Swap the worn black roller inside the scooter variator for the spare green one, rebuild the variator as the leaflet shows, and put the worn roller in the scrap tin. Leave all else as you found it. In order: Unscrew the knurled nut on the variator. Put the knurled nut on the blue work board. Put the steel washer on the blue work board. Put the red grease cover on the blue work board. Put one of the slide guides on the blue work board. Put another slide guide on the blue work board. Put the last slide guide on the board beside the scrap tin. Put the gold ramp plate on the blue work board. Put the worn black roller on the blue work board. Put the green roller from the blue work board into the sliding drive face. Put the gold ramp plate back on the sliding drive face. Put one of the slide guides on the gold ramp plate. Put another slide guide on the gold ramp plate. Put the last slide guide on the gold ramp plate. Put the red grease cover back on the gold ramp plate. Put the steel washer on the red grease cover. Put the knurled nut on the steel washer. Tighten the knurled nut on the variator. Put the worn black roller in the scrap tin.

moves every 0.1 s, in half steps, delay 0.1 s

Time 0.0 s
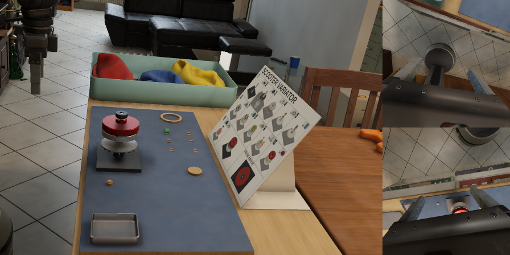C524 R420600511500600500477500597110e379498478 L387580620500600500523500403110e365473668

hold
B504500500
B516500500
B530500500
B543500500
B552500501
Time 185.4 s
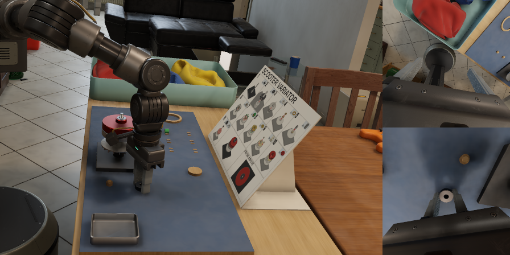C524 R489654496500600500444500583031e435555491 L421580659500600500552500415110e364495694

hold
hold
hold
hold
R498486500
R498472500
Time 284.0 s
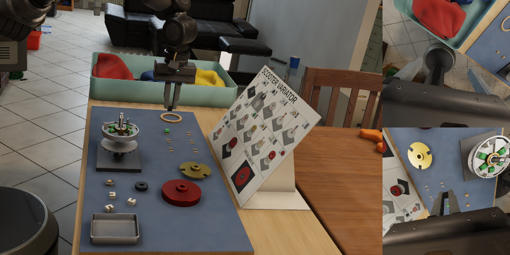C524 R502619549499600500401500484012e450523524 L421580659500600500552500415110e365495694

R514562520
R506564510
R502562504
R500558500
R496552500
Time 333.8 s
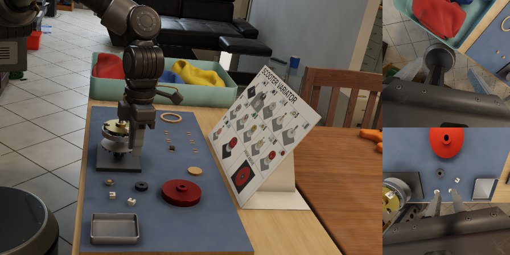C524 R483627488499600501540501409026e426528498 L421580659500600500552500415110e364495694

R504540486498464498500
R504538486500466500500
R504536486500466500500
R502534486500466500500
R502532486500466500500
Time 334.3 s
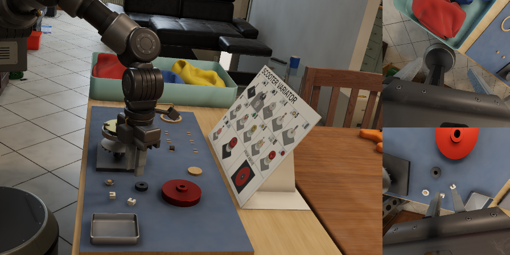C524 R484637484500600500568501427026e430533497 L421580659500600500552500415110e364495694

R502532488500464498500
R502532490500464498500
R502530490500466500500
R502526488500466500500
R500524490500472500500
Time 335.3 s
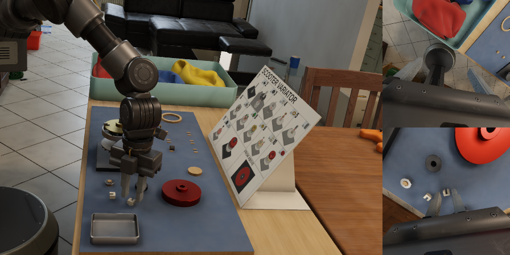C524 R485651479500600501593501464026e436541497 L421580659500600500552500415110e364495694

R500510500
R500508500
R500506500
hold
hold
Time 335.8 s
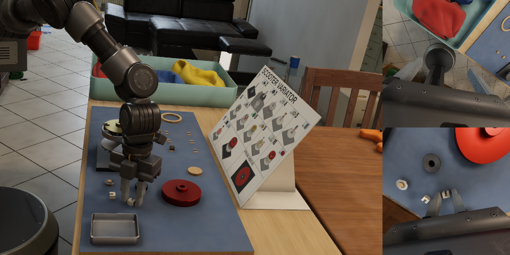C524 R485654478500600501593501464026e437544496 L421580659500600500552500415110e364495694

hold
hold
R498500500500500500497
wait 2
R500498502500500498497
hold
R500498500500500500497
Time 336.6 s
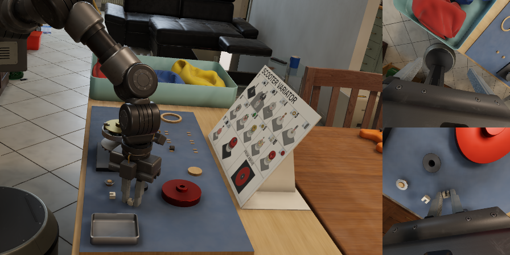C524 R485654479500600501593500464020e437544496 L421580659500600500552500415110e364495694

R500500500
R500500500500500500497
hold
R498500500500500500497
hold
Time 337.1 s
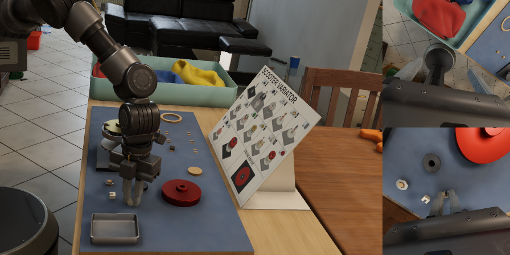C524 R485654478500600501593500464015e437544496 L421580659500600500552500415110e364495694

hold
hold
R500486502
R500472502
R500462502
R498456502
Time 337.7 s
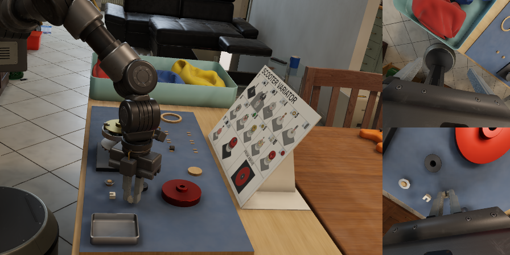C524 R485651479500600501593500464015e436541497 L421580659500600500552500415110e364495694

R498452502
R498450502
R496446510
R492446520
R490448536500498500500
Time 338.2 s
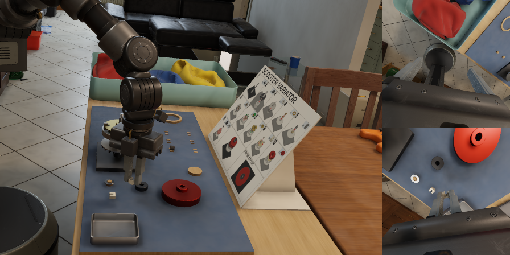C524 R484638480500600501593500464015e433532499 L421580659500600500552500415110e364495694

R491452546
R491452550
R489450550
R487450552
R489450556
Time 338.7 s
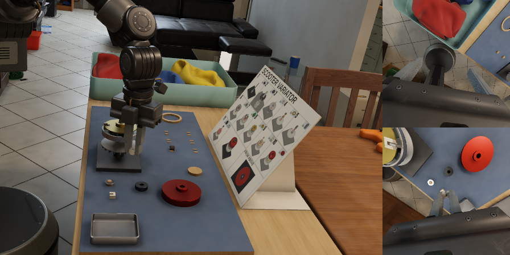C524 R482625491500600500594500465015e427520504 L421580659500600500552500415110e364495694

R489452560
R489458562
R487472566
R485484570e490486508
R485492572e494502492
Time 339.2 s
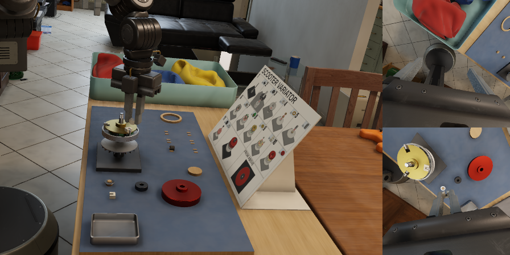C524 R479613508501600500594500465015e422510510 L421580659500600500552500415110e364495694

R485496572e498506492
R485498568500498502500
R485500566e506506498
R485500566e508516490
R487502560
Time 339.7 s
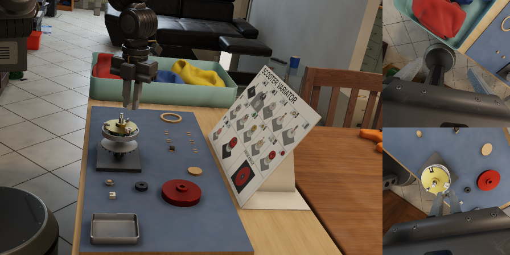C524 R475612527500600500594500466015e422511510 L421580659500600500552500415110e364495694

R487510552
R489518544
R494528530
R498536514
R500536504
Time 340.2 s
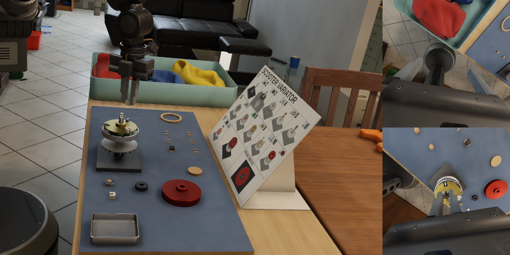C524 R472616540500600500594500465015e427513511 L421580659500600500552500415110e364495694

R502530500
R502522500
R500518500
R500514502
R500510500
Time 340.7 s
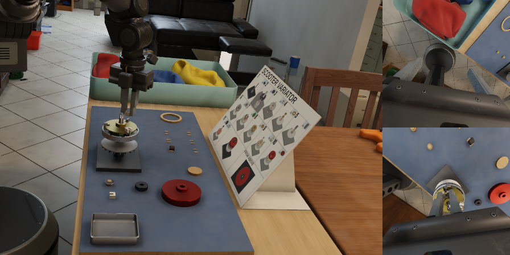C524 R473624540500600500594501466015e431518510 L421580659500600500552500415110e364495694

R500506500
hold
R500500500
hold
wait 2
R498500500
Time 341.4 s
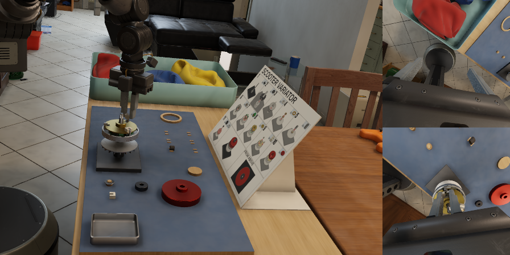C524 R473625540500600500594500466015e432519509 L421580659500600500552500415110e364495694

R498502500
R498504500
R498504500
hold
hold
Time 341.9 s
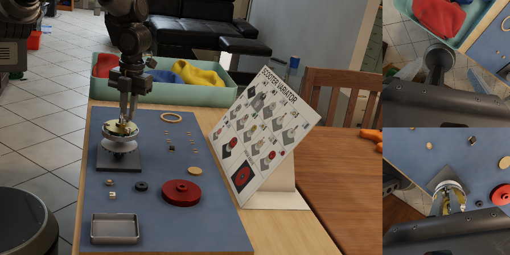C524 R472626540500600500594500466015e432519509 L421580659500600500552500415110e364495694

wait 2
R498500500
R498502500
R500504500
R500504500
R500504502
hold
R498502500
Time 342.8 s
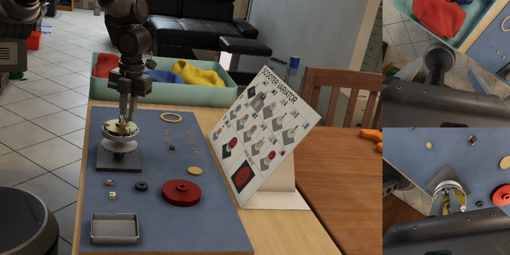C524 R472627540500600500594500465015e433520509 L421580659500600500552500415110e364495694

R498502500
hold
R500502500
R500504500
hold
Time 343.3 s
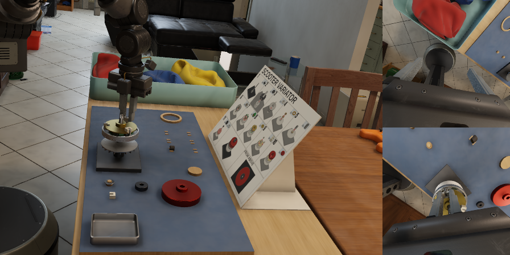C524 R472628540500600500594500466015e433520509 L421580659500600500552500415110e364495694

R500502502
R500504502
R500500500
hold
hold
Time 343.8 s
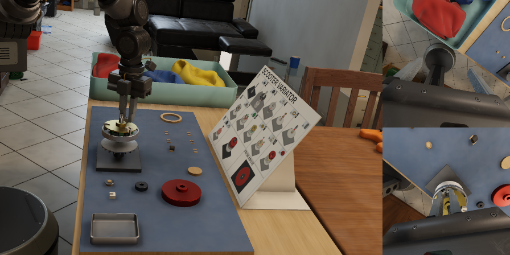C524 R472628540500600500594500466015e433521509 L421580659500600500552500415110e364495694

hold
hold
hold
hold
R498498502
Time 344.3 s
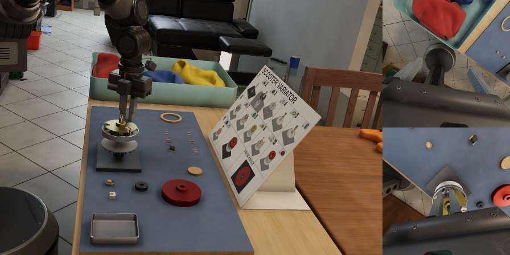C524 R472628540500600500594500466015e433521509 L421580659500600500552500415110e364495694

hold
R500498502
hold
hold
R500502502
hold
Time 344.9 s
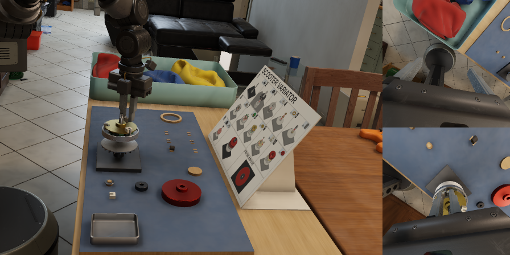C524 R472628541500600500594500466015e433520509 L421580659500600500552500415110e364495694

R502502500
R502502500
hold
R500502500
R500504500
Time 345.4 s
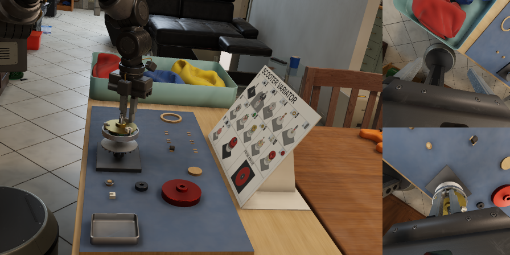C524 R472628541500600500594500466015e434521509 L421580659500600500552500415110e364495694

hold
hold
hold
R500500500500500498512
hold
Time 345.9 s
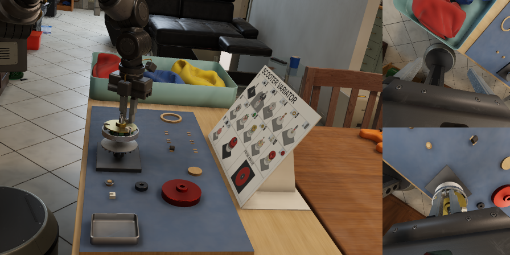C524 R472629541500600500594500466015e434521509 L421580659500600500552500415110e364495694

R500498500
hold
hold
hold
hold
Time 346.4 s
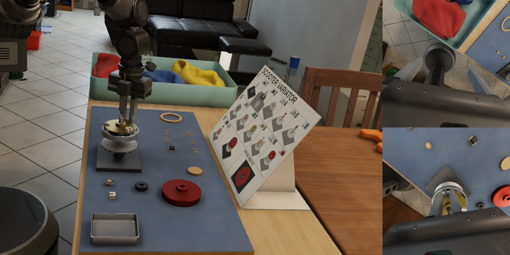C524 R472629541500600500594500466024e434521509 L421580659500600500552500415110e364495694

hold
hold
R500496502
R500494500
R500488500
R500482500
